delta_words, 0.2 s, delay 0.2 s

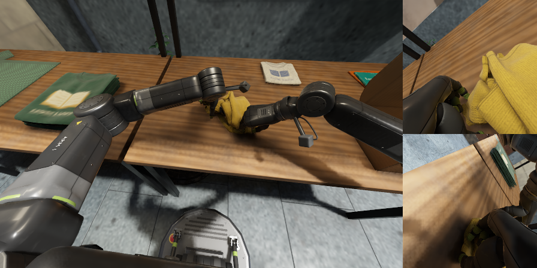R 172 416 304, 2 97 26, -99 -1 11, 15, tips 15 26 125, 15 68 126, 6 43 74, -10 41 66, -21 39 60. L 33 417 422, 0 100 0, 6 0 -100, 41, tips 14 -8 124, 15 -85 125, 6 -43 74, -10 -40 66, -21 -39 60. Base. Camera 1251, -2 82 57, 100 2 0

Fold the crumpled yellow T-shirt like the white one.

R right 1 down 2 away 1 tipaway 0 close 12t500508499i501490499m500500500r500500500l500500500 L down 2 tipaway 0 close 18t500496500i501506500m500499500r500500500l500500500 B500500500
